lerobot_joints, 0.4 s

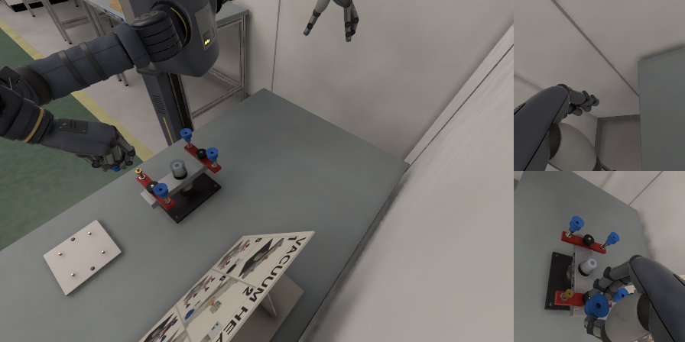R joints 103 136 -74 99 121 -103 -63, 129 -586 199, 0 0 -100, 80 60 0, 19, tips 15 29 124, 24 64 125, 6 63 125, -10 42 56, -22 42 51. L joints 111 4 -79 85 -107 98 -102, 523 -84 312, 0 0 -100, -100 0 0, 96, tips 15 12 123, 21 -106 124, 4 -106 125, -13 -107 122, -28 -104 102. Torso joints 622. Base. Camera 487 -830 587, -12 61 -78, 97 23 3
{"right_j1.pos": 103.3, "right_j2.pos": 135.8, "right_j3.pos": -73.6, "right_j4.pos": 99.4, "right_j5.pos": 120.8, "right_j6.pos": -103.2, "right_j7.pos": -62.9, "right_grip.pos": 20, "right_thumb_x.pos": 15.1, "right_thumb_y.pos": 29.1, "right_thumb_z.pos": 124.0, "right_index_x.pos": 24.2, "right_index_y.pos": 63.9, "right_index_z.pos": 125.1, "right_middle_x.pos": 6.4, "right_middle_y.pos": 63.2, "right_middle_z.pos": 124.7, "right_ring_x.pos": -9.9, "right_ring_y.pos": 42.2, "right_ring_z.pos": 56.2, "right_little_x.pos": -21.9, "right_little_y.pos": 42.0, "right_little_z.pos": 50.6, "left_j1.pos": 111.3, "left_j2.pos": 3.9, "left_j3.pos": -78.7, "left_j4.pos": 84.7, "left_j5.pos": -106.7, "left_j6.pos": 98.4, "left_j7.pos": -101.9, "left_grip.pos": 100, "left_thumb_x.pos": 15.1, "left_thumb_y.pos": 12.0, "left_thumb_z.pos": 123.1, "left_index_x.pos": 21.1, "left_index_y.pos": -105.7, "left_index_z.pos": 124.2, "left_middle_x.pos": 4.0, "left_middle_y.pos": -106.2, "left_middle_z.pos": 125.3, "left_ring_x.pos": -12.6, "left_ring_y.pos": -106.9, "left_ring_z.pos": 121.5, "left_little_x.pos": -28.1, "left_little_y.pos": -104.4, "left_little_z.pos": 102.2, "t1.pos": 622.2, "forward.pos": 0.0, "left.pos": 0.0, "turn_left.pos": 0.0}

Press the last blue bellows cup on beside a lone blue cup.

{"right_j1.pos": 104.8, "right_j2.pos": 137.5, "right_j3.pos": -76.5, "right_j4.pos": 106.4, "right_j5.pos": 122.6, "right_j6.pos": -102.6, "right_j7.pos": -63.9, "right_grip.pos": 5, "right_thumb_x.pos": 16.9, "right_thumb_y.pos": 47.2, "right_thumb_z.pos": 118.9, "right_index_x.pos": 21.8, "right_index_y.pos": 54.3, "right_index_z.pos": 122.2, "right_middle_x.pos": 5.9, "right_middle_y.pos": 54.4, "right_middle_z.pos": 121.0, "right_ring_x.pos": -10.4, "right_ring_y.pos": 41.7, "right_ring_z.pos": 56.9, "right_little_x.pos": -21.5, "right_little_y.pos": 42.1, "right_little_z.pos": 50.5, "left_j1.pos": 111.3, "left_j2.pos": 3.9, "left_j3.pos": -78.7, "left_j4.pos": 84.7, "left_j5.pos": -106.7, "left_j6.pos": 98.4, "left_j7.pos": -101.9, "left_grip.pos": 100, "left_thumb_x.pos": 15.0, "left_thumb_y.pos": 12.0, "left_thumb_z.pos": 123.1, "left_index_x.pos": 21.1, "left_index_y.pos": -105.7, "left_index_z.pos": 124.2, "left_middle_x.pos": 3.9, "left_middle_y.pos": -106.2, "left_middle_z.pos": 125.3, "left_ring_x.pos": -12.6, "left_ring_y.pos": -106.9, "left_ring_z.pos": 121.5, "left_little_x.pos": -28.2, "left_little_y.pos": -104.4, "left_little_z.pos": 102.2, "t1.pos": 622.2, "forward.pos": 0.0, "left.pos": 0.0, "turn_left.pos": 0.0}
